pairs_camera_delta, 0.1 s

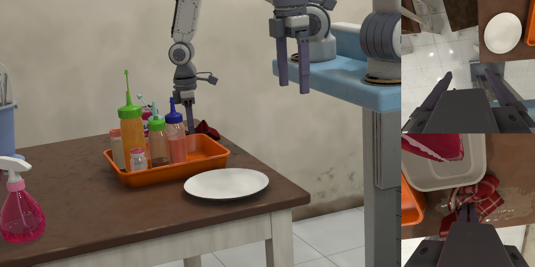R -26 1 1978, 12 96 27, -7 -26 96, 4. L 187 -100 1342, 8 96 27, -33 -23 92, 80. Camera 1316, -8 -96 -28

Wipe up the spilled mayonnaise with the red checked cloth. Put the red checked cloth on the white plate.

R: position x=+9 y=+9 z=-23 rotation rx=-0.4 ry=+0.4 rz=-0.2 grip=-4 | L: position x=+0 y=+0 z=+0
